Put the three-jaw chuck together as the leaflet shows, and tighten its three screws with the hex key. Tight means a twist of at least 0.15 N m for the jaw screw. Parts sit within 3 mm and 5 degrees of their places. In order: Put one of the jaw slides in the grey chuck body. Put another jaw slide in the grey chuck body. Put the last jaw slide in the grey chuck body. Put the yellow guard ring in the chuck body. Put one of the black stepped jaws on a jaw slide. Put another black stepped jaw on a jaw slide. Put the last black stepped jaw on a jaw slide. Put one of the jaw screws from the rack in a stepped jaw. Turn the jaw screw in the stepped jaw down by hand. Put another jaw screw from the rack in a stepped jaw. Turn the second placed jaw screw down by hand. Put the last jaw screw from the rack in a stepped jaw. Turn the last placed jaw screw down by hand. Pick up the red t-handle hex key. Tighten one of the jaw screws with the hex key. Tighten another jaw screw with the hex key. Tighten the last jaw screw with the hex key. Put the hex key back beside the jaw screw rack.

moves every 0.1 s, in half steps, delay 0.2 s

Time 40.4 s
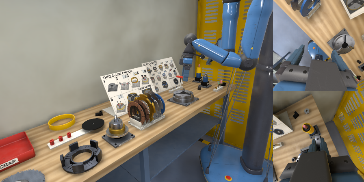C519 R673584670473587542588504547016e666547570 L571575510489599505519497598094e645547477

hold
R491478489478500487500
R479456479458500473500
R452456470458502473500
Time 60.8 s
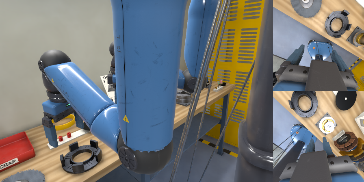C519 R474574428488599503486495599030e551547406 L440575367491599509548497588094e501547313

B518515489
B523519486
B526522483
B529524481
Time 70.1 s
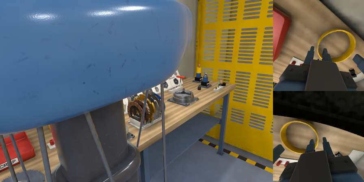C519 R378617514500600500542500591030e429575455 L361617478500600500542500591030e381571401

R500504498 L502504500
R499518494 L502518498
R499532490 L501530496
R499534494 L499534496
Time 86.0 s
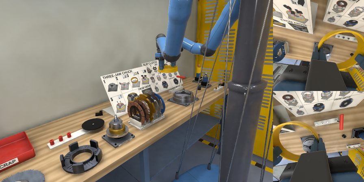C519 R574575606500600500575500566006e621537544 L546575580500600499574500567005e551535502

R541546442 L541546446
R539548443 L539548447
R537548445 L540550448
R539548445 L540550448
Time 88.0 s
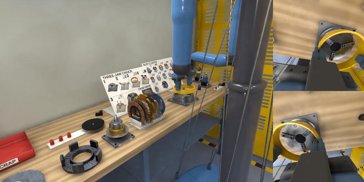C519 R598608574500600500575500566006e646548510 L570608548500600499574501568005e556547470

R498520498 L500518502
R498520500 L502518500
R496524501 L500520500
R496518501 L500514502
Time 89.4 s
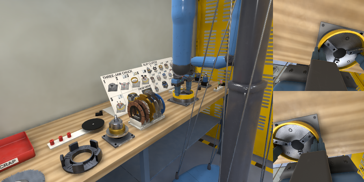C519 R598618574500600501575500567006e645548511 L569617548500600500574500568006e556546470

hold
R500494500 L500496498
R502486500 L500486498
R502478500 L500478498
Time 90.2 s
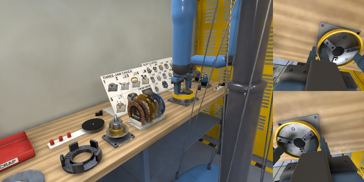C519 R597613574500600500575500567020e646548511 L569613548500600500574500567021e556547470

hold
R500498500
hold
hold
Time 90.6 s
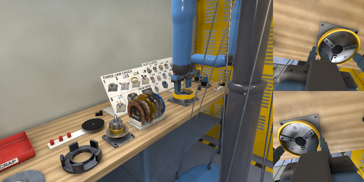C519 R597612574500600500575500567020e645548511 L569611548500600500574500567021e556547470

hold
R507478505502504502500 L470490490500512502532
R515454510504506503500 L437480480501526504500
R520430516506510503500 L410474475502536504500
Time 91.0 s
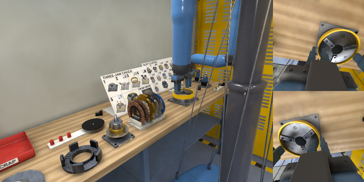C519 R597611574500600500575500566020e645548511 L568611548500600499575501566021e556547470

R525414521506512503500 L391470472502544504500
R525406525507512505500 L385468466501548506500
R525408525507512505500 L384468463501548506500
R523420521506512503500 L386464460503548506500
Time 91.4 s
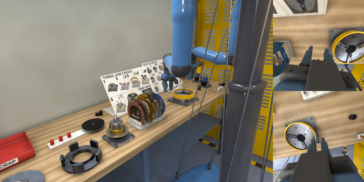C519 R602594578496600505580500560020e647548509 L547605542497600502591502542048e553547462

R520434518506510501500 L388462460503548506500
R516452514504506501500 L386462464503548506500
R511466511502504502500 L383464467503548506500
R507482505502502500500 L384470473505548505500
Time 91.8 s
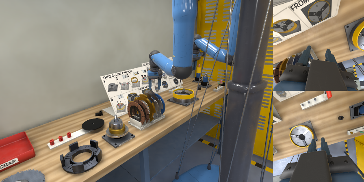C519 R607578583494599510584500554020e646548511 L522597533496600505600504506053e553548456

L388474474505548505500
L389470470505548505500
L390464464504548503500
L390462462504548503500
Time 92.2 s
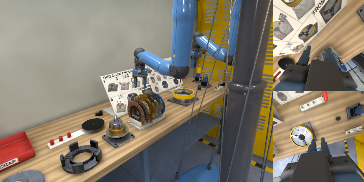C519 R608574584494599512585499553020e645548512 L497590527496599511595507470053e551548459

L388462464504548503500
L387462468504548501500
L386460472504548501500
L387458470504548501500
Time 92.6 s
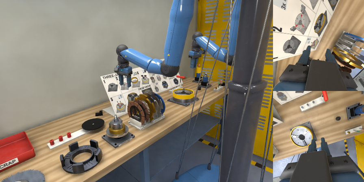C519 R608575584494599512585499553020e645548512 L473582518499599516578510438053e540546465

L389460468504548499500
L388468478504550499500
L390478494504550499500
L408496522504544499500
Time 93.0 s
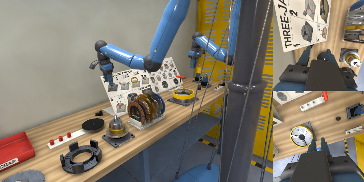C519 R608575584494599511585499553020e645548512 L448573512507598519549513414053e518539471

L431514545504536499500
L457528542502524500500
L479532523500514502500
L493522509
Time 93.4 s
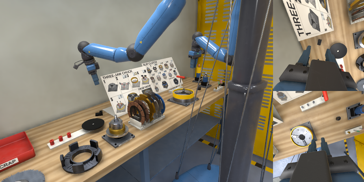C519 R608574584494599512585499553020e645548512 L429574517515597518521515403053e497525477

hold
hold
hold
hold
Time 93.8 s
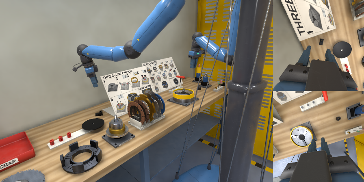C519 R608575584494599511585499553020e645548512 L428578519515597518517515403053e494521479

R500506500e500506500 L500508500e500506500
R500518500e500518500 L500518500e500518500
R500530500e500532502 L500530500e500532500
R500540500e500540500 L500540500e500540500
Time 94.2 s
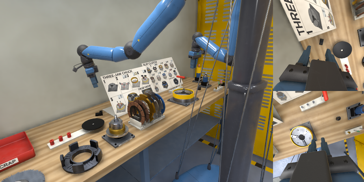C519 R608576584494599511585499553020e645548512 L428579519514597518517515403053e494522479

R500548500e502542498 L500548500e500542500
R500550500e501540496 L500550500e500540500
R500544500e502540498 L500544500e500538500
R500540500e500540500 L500540500e500540500
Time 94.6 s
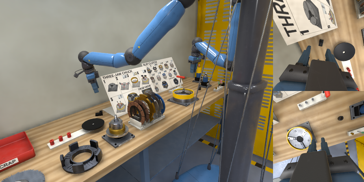C519 R608586584494599511585499553020e646556511 L428589519514597518517515403053e494530479

R500538500e500540500 L502538500e500540500
R500536500e500540500 L502536500e500540500
R500536500e500540500 L500536500e500540500
R500538500e500540500 L500538500e498540500
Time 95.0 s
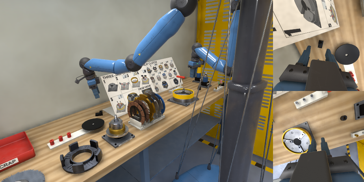C519 R608595584494599511585499553020e646565511 L428598519514597518517515403053e494539479

R500538500e500540500 L500538500e500540500
R500538500e500540500 L500538500e500540500
R500538500e500540500 L500538500e500540500
R502540500e500540500 L500540500e500540500
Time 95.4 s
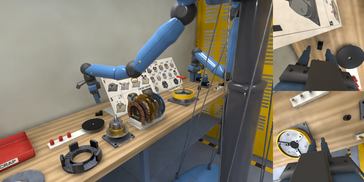C519 R608605584494599512585499553020e646576511 L428608519514597518517515403053e494550479

R502538500e500540500 L500538500e500540500
R500532498e498540502 L500532500e500540500
R500520500e497534504 L500520500e500534498
R500508500
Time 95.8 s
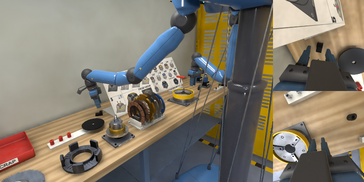C519 R608612584494599511585499553020e646583511 L428616519514597518517515403053e494557479

hold
L502500498
hold
hold
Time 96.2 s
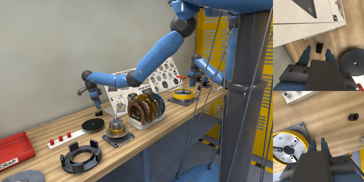C519 R608614584494599512585499553020e645587512 L428617519514597518517515403053e494561479

L500522502502502500500
L502542502
L502546500500502498500
L498544500
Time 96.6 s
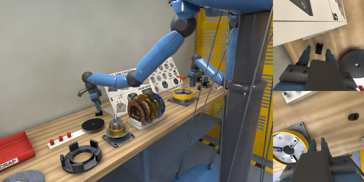C519 R608614584494599511585499553020e645587512 L428621519515597518516516403053e494561479

L498536500
L500528498
L500516498
L500504500
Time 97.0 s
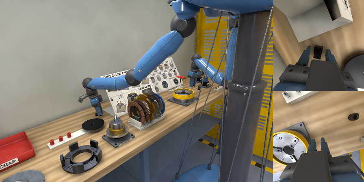C519 R608614584494599511585499553020e645587512 L428630519516597518515516402053e492559480

hold
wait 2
L502500500500500500460
L502500500500500500460
L500500500500500500460
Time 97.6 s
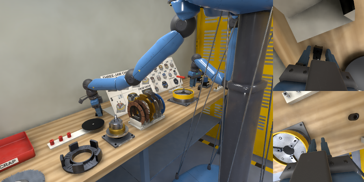C519 R608614584494599511585499553020e645587512 L428631519515597518516516402053e492559480

hold
hold
L500498500500500500460
hold
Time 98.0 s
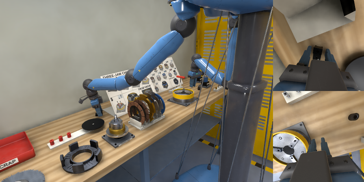C519 R608614584494599511585499553020e645587512 L428631519515597518516516402041e492559480

hold
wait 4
R500498500 L500496500
R500488500e500488500 L500488500e502492500
R500474500e500474500 L500476500e502476500
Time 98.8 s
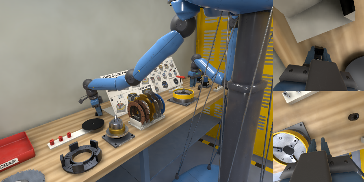C519 R608614584494599511585499553020e645587512 L428631519515597518516515402028e492559480

R502464500e500464500 L500462498e502466500
R502454500e498462502 L502450498e504466498
R502452500e499460504 L502448500e504466498
R500456500e500460502 L500456500e502462500
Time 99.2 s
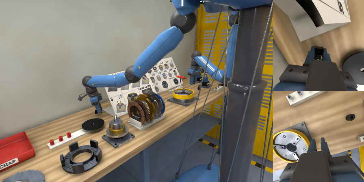C519 R608607584494599511585499553020e645583512 L428624519515597518516516402028e492555480

R500460500e500460500 L500460500500500500500e500460500
R500462500e500460500 L500460500e502462500
R500464500e502460498 L500462500e500462500
R502462498e500460498 L502462500e500460500
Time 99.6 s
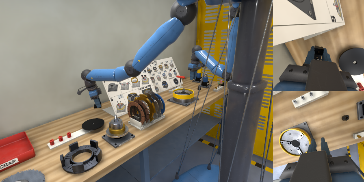C519 R608598584494599511585499553020e645574513 L428615519515597518516516402028e492546480

R502460498e500460500 L500458500e500460500
R500460500e500460500 L500458500e500462500
R500462500e500460500 L500460500e500462500
R500460500e500460500 L502460500e502462500
